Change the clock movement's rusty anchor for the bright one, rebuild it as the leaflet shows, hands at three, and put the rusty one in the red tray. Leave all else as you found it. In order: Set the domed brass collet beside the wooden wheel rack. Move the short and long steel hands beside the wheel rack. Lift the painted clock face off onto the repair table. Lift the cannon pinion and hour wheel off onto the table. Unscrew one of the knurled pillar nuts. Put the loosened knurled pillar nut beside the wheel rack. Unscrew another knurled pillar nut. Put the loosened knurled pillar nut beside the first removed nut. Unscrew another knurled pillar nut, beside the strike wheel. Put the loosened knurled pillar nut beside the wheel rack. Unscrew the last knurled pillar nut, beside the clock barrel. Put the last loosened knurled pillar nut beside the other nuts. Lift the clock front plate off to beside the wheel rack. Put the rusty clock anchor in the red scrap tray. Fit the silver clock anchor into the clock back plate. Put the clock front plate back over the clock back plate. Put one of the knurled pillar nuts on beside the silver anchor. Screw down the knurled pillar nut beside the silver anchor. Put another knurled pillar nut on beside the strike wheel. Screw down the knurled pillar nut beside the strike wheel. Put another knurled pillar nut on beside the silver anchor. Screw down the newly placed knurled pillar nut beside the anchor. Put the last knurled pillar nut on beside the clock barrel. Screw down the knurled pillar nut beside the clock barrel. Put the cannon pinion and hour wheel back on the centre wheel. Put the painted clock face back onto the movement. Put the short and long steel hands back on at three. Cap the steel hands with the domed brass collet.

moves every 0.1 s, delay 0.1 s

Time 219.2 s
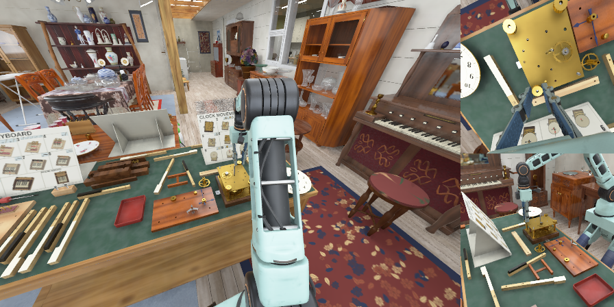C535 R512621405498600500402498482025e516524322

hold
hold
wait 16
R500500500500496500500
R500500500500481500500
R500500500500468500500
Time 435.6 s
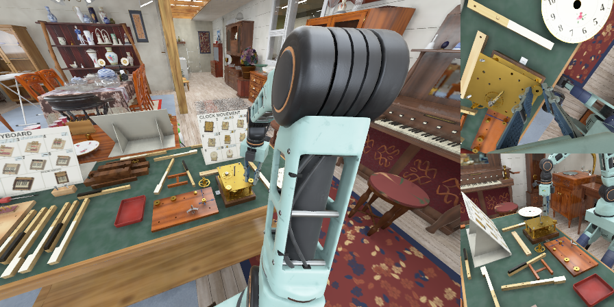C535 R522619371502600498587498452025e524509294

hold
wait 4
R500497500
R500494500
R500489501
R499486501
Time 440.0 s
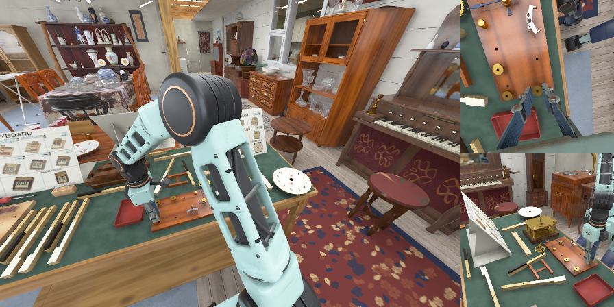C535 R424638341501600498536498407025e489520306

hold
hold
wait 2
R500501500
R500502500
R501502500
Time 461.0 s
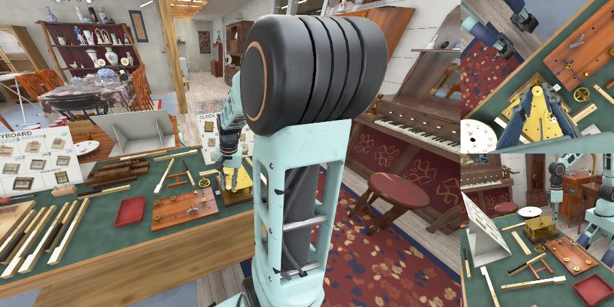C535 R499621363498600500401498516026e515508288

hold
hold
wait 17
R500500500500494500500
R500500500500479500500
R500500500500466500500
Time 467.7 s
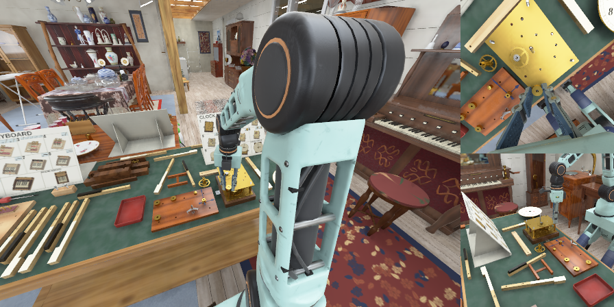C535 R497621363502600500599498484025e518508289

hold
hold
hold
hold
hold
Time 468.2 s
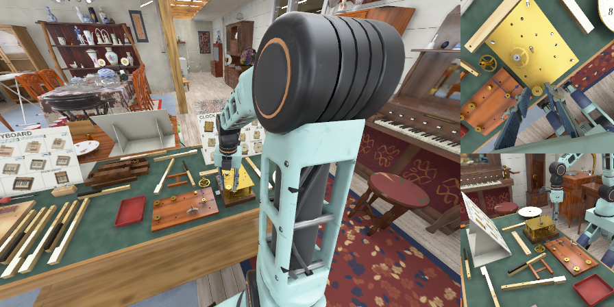C535 R497621363502600500599498484039e518508289

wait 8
R500500500500503500500
R500500500500514500500
R500500500500525500500
R500500500500530500500
R500500500500531500500
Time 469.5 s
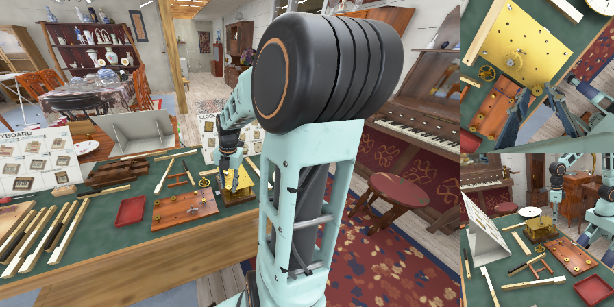C535 R497621363502600500591498459039e518508289

R500500500500530500500
R500500500500530500500
R500500501500530500500
R500500500500530500500
R500500500499530500500
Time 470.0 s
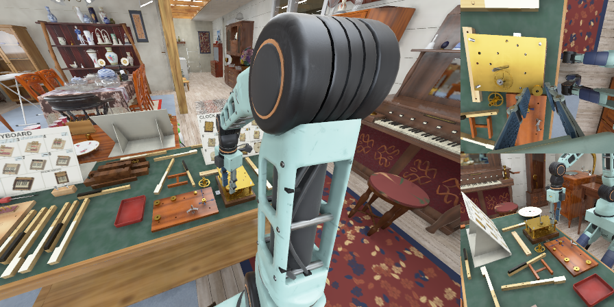C535 R497621363501600499554498416039e517508289

R500500500500530501500
R500500501500530500500
R500500500500530500500
R500500500500530500500
R500500499500531500500
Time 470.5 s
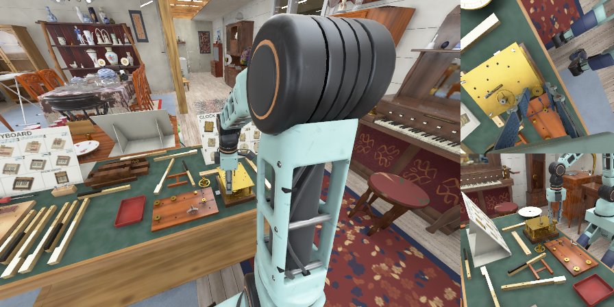C535 R498621364500600498498498400039e517508289

R500500500500530500500
R500500500500530500500
R500500500500530500500
R500500500500530501500
R500500500500530501500
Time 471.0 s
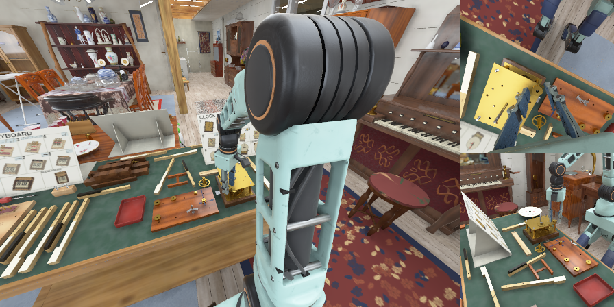C535 R498621363499600499443498418039e516508289

R500500500499530500500
R500500500499530500500
R500500500500530500500
R500500500500530500500
R500500500500529500500
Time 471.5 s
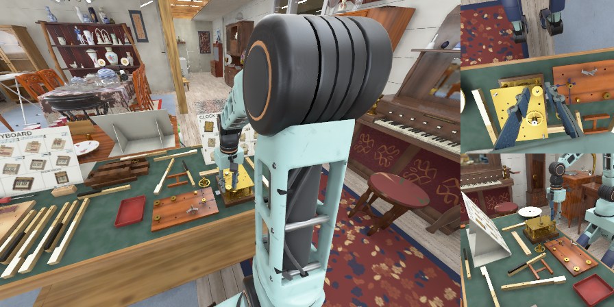C535 R499621363498600499407498462039e515508288

R500500500500530500500
R500500500500531500500
R500500500500527500500
R500500500500516500500
hold
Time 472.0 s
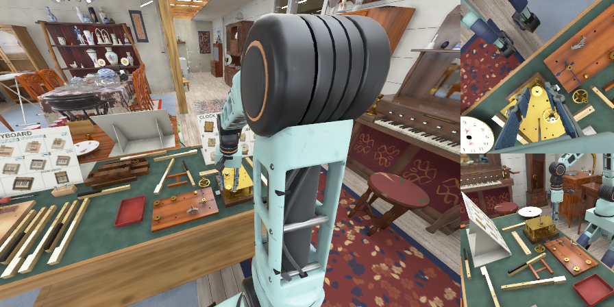C535 R499621363498600501401498514039e515508288

hold
hold
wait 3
R501500500500500500461
hold
R500500500
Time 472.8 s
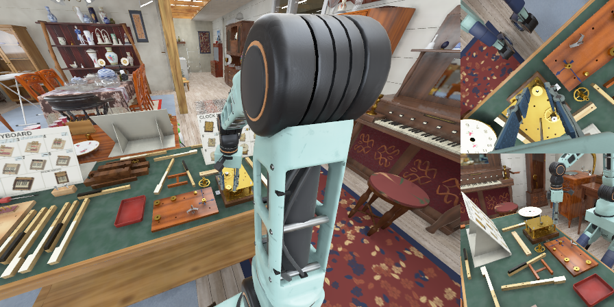C535 R499621363498600501401497516034e515508288

hold
hold
hold
hold
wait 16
R500500500500496500500
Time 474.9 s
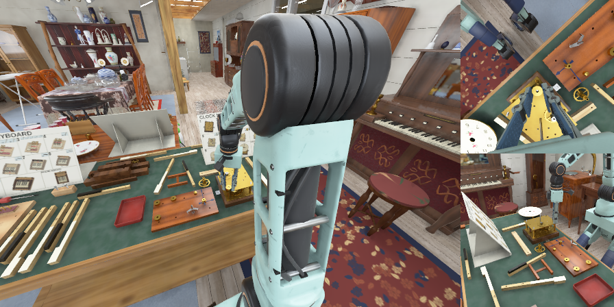C535 R499621363497600501401497516025e515508288

R500500500500482500500
R500500500500468500500
R500500500500462500500
R500500500500461500500
R500500500500462500500
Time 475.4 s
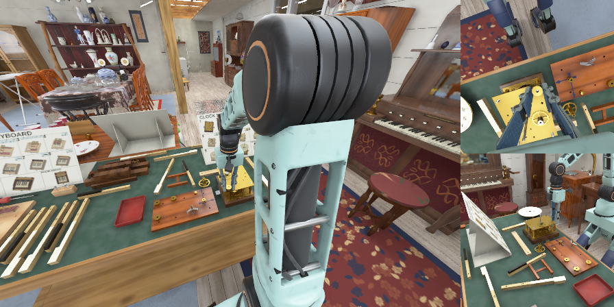C535 R499621363497600499405497468025e515508288

R500500500500461500500
R500500500500461500500
R500500500501461500500
R500500500501461500500
R500500500500461500500
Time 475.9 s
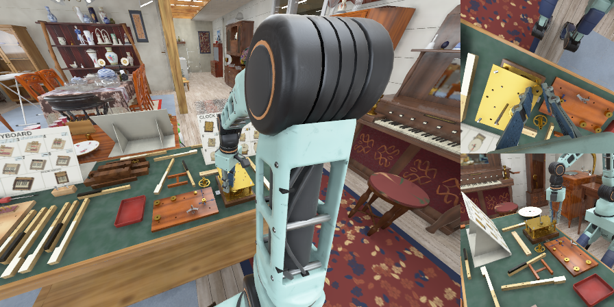C535 R498621364498600498452498412025e516508289

R500500500500460499500
R500500500501461499500
R500500500501462500500
R500500500501461500500
R500500500501460500500
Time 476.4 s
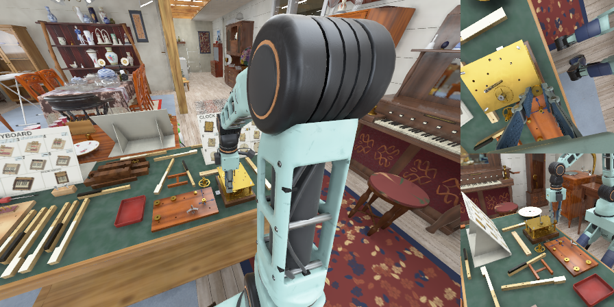C535 R498621364500600498524498403025e517508289

R500500500501461500500
R500500500501461500500
R500500500500461500500
R500500500500461500500
R500500500501461500500
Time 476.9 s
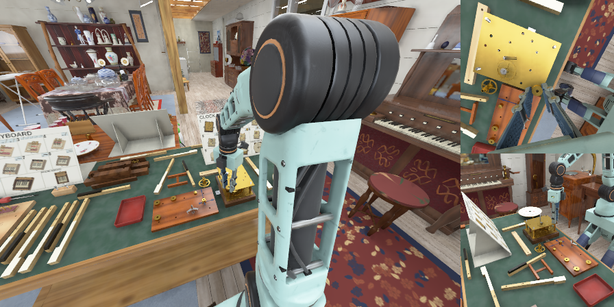C535 R497621363502600499584498446025e517508289

R500500500501465500500
R500500500500479500500
hold
R500500500500499500500
hold
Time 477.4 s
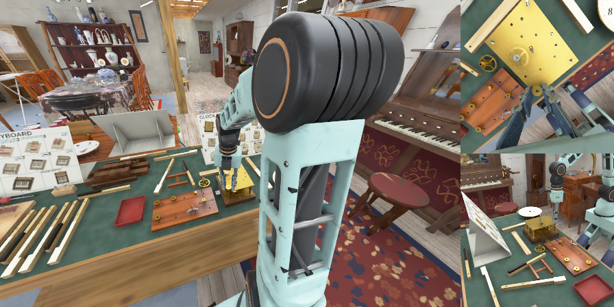C535 R497621363502600500599498484025e518508289

hold
hold
R500499500
hold
R500500500
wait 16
R500500500500500500515
R500500500500500500514
hold
hold
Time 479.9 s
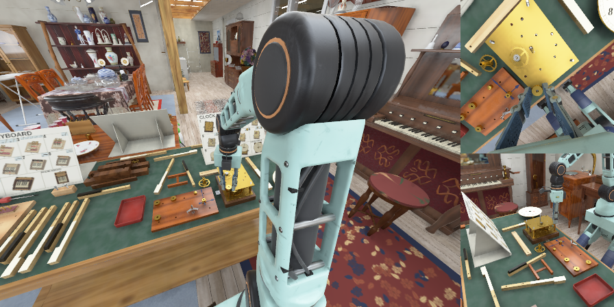C535 R497621363502600500599498484036e518508289

hold
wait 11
R500499500
hold
hold
hold
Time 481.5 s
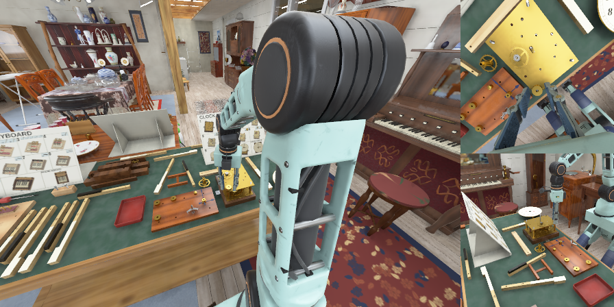C535 R497620363502600500599498484039e518508289

hold
R500500500500507500500
R500500500500519500500
R500500500500528500500
R500500500500531500500
R500500500500530500500
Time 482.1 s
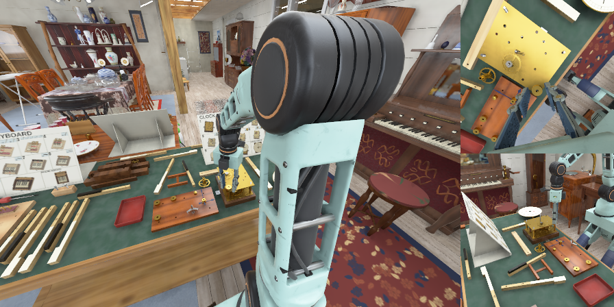C535 R497620363502600500592498460039e518508289

R500500500500530500500
R500500500500530500500
R500500500500530500500
R500500500500530500500
R500500500500530501500
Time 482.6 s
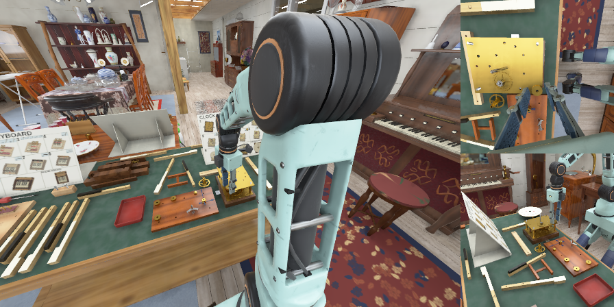C535 R497620363501600499554498416039e517508289

R500500500499530501500
R500500500499530500500
R500500501500530500500
R500500500500530500500
R500500500500530500500
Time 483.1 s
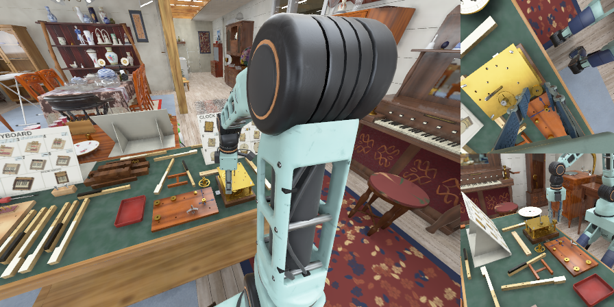C535 R498620364499600498494498400039e517508289

R500500500500531500500
R501500500500530500500
R500500500500530500500
R499500500499530500500
R500500500499530500500
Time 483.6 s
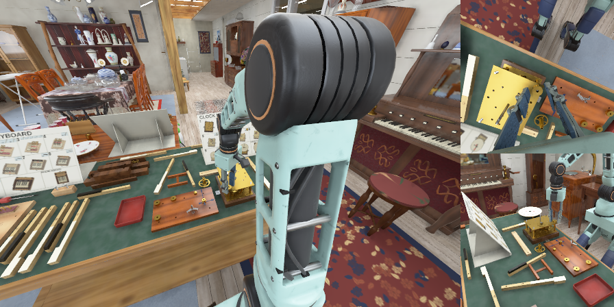C535 R498620363498600499440498420039e516508288

R500500500500530500500
R500500499500530500500
R501500500500530500500
R500500500500530500500
R499500500500530500500
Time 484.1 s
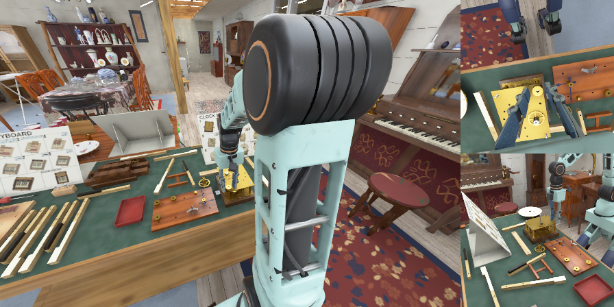C535 R499620363498600499406498467039e515508288

R500500501500530500500
R501500501500530500500
R500500500500523500500
R500500500500511500500
hold
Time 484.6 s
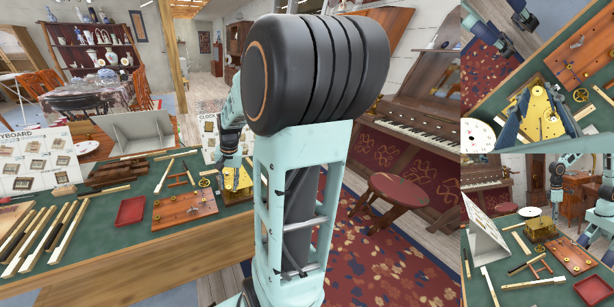C535 R499620363498600500401498516039e515508288

R499500500
hold
hold
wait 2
R500500499500500500461
hold
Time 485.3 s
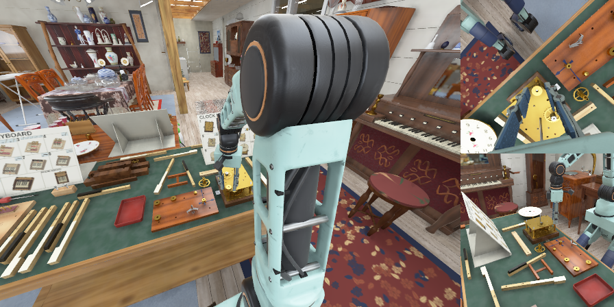C535 R499620363498600500401498516039e515508288

R500500500
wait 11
R500500500
hold
hold
hold
hold
hold
hold
hold
hold
R500500500500491501500
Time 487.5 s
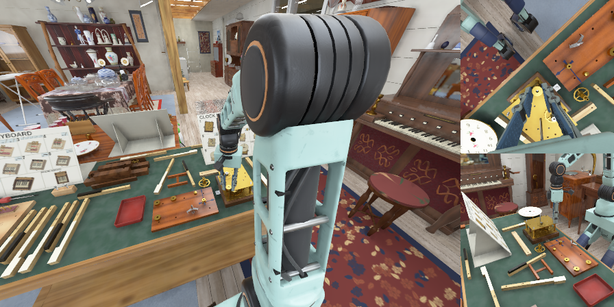C535 R499620362498600500401498516025e515508288

R500500500500475500500
R500500500500464500500
R500500500500462500500
R500500500500461500500
R500500500500461500500
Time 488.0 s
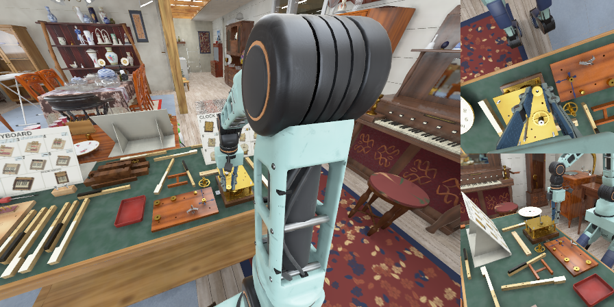C535 R499620363498600499405498469025e515508288

R500500500500461500500
R500500500500462500500
R500500500501461500500
R500500500501461500500
R500500500500461500500
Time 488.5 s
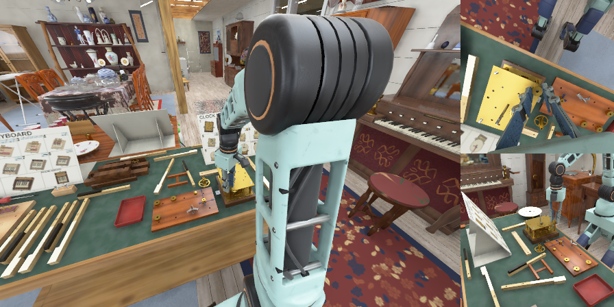C535 R498620363499600498451498413025e516508289

R500500500500461500500
R500500500500461500500
R500500500500461500500
R500500500501461500500
R500500500501461500500
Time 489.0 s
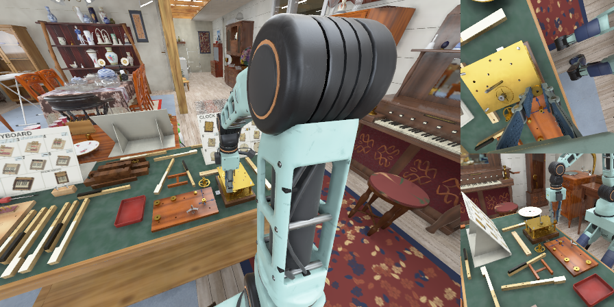C535 R498620364500600498524498403025e517508289

R500500500500461500500
R500500500500461500500
R500500500501460500500
R500500500501460500500
R500500500500461500500
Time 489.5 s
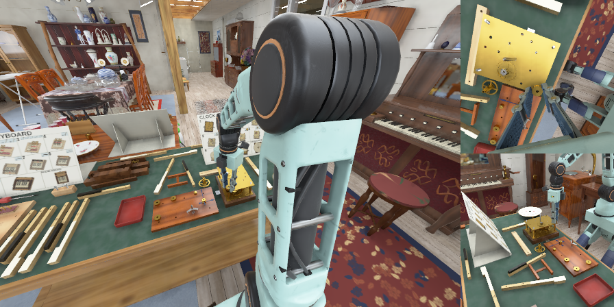C535 R497620363501600499579498439025e518508289

R500500500500470500500
R500500500500486500500
hold
hold
hold
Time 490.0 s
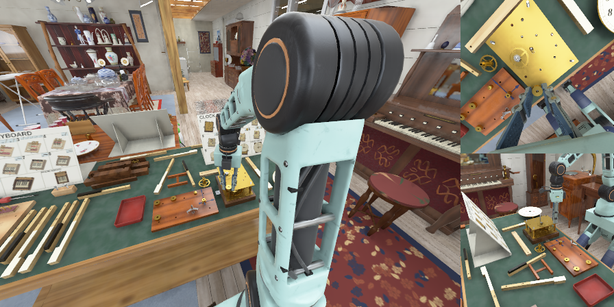C535 R497620363502600500599498484025e518508289

hold
R500499500
hold
R500500500
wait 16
R500500500500500500514
hold
hold
hold
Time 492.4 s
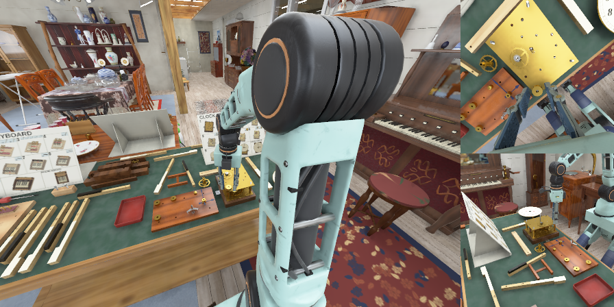C535 R497620363502600500599498484039e518508289

hold
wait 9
R500500500500505500500
R500500500500517500500
R500500500500526500500
R500500500500530500500
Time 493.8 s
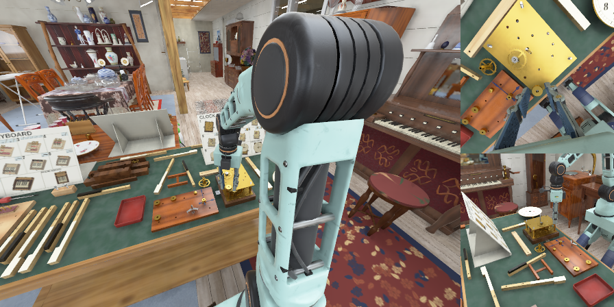C535 R497620363502600500596498472039e518508289

R500500500500530500500
R500500500500530500500
R500500499500530500500
R499500499500530500500
R499500500500531500500
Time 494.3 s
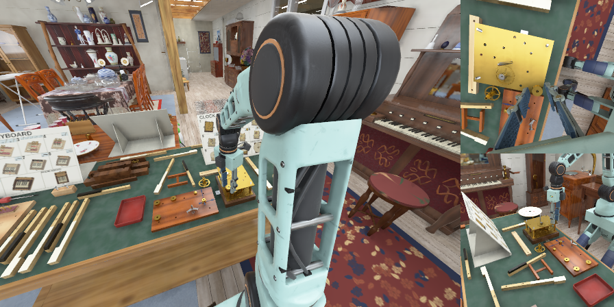C535 R497620363501600499566498425039e517508289

R500500500500530501500
R500500500499530501500
R501500500499530500500
R500500500500531500500
R500500500500531500500
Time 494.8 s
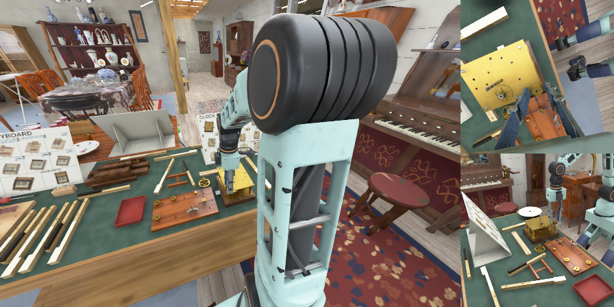C535 R498620364500600498513498401039e517508289

R500500500500530500500
R500500500500530500500
R500500500500530500500
R500500500500529500500
R500500500499530500500
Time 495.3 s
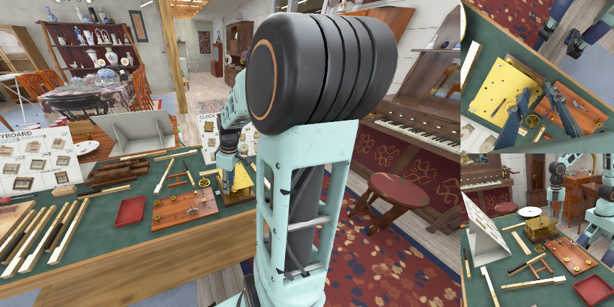C535 R498620363499600499462498408039e516508288

R500500500499530500500
R499500501500530500500
R500500500500530500500
R501500500500530500500
R500500500500530500500
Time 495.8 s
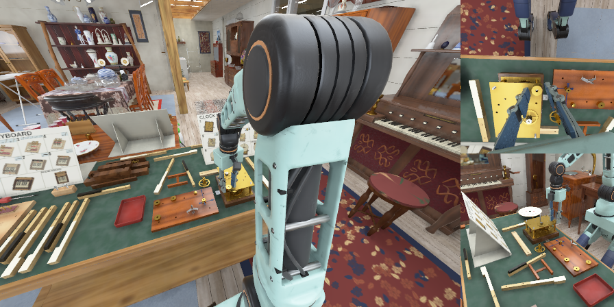C535 R499620363498600499414497449039e515508288

R500500500500531500500
R500500500500531500500
R500500500500530500500
R500500500500525500500
R500500500500513500500
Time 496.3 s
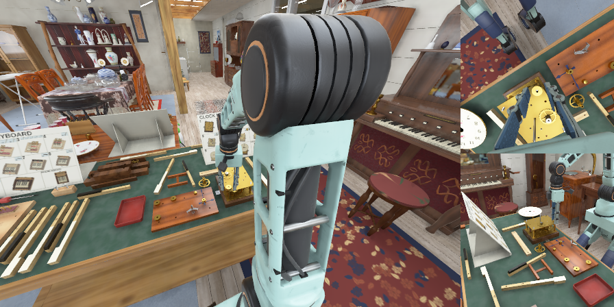C535 R499620363498600500400498505039e515508288

hold
hold
hold
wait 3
R500500500500500500461
hold
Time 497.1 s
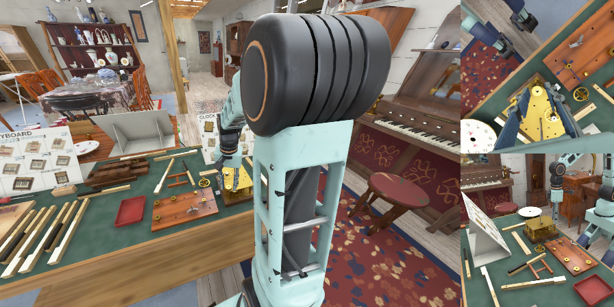C535 R499620363498600501401498516039e515508288

hold
hold
hold
hold
hold
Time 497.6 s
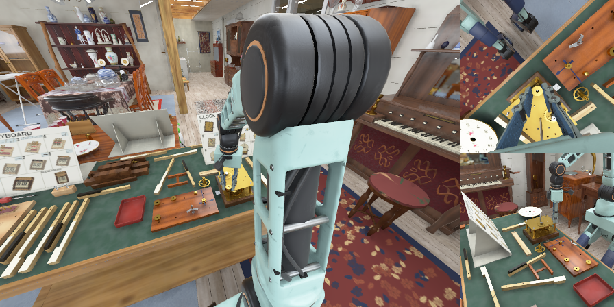C535 R499620363498600501401498516025e515508288

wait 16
R499500500500494500500
R499500500500479500500
R499500500500466500500
R500500500500461500500
R500500500500460500500
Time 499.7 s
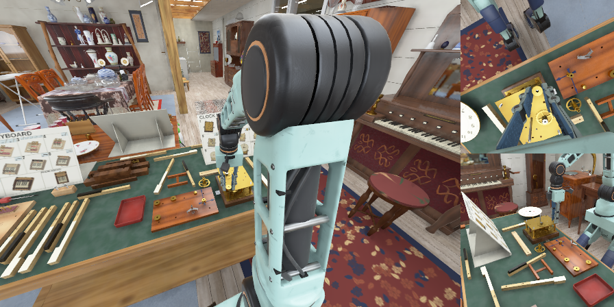C535 R499620363498600500402498480025e515508288

R500500500500460500500
R500500500500461500500
R500500500500461500500
R500500500500461500500
R500500500500461500500
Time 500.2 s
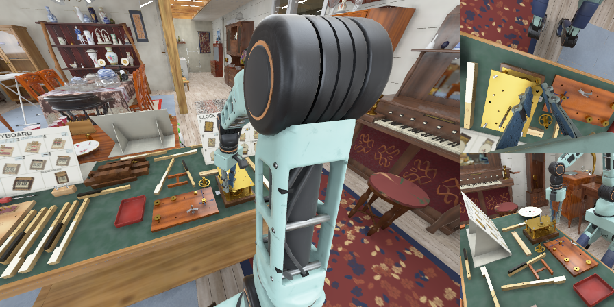C535 R498620363498600498436498423025e516508289

R500500500500462500500
R500500500501461500500
R500500500501461500500
R500500500500461500500
R500499500500461500500
